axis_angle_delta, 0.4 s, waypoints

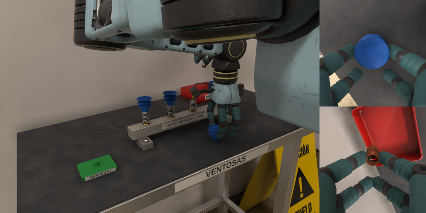R 664 -208 151, 31 1 -95, -90 34 -28, 10, tips 19 -13 131, 19 13 130, -19 6 127, -19 -6 127. L 348 -38 31, 0 0 -100, 94 -34 0, 34, tips 19 24 131, 19 -26 132, -19 -22 131, -19 22 131. Base. Camera -96 381 333, 83 -43 -36, -48 -88 -5

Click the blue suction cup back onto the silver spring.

right position: 0.0 0.0 0.0; gripper: 0.0; thumb: 0.0 1.1 -0.4; index: 0.0 -2.0 -1.0; middle: 0.0 -1.0 -0.5; ring: 0.0 1.0 -0.5
left position: 0.1 0.0 0.6; gripper: 1.6; thumb: 0.0 -0.7 -0.3; index: 0.0 1.3 -0.4; middle: 0.0 0.9 -0.3; ring: 0.0 -1.0 -0.3
base: 0.0 0.0 0.0
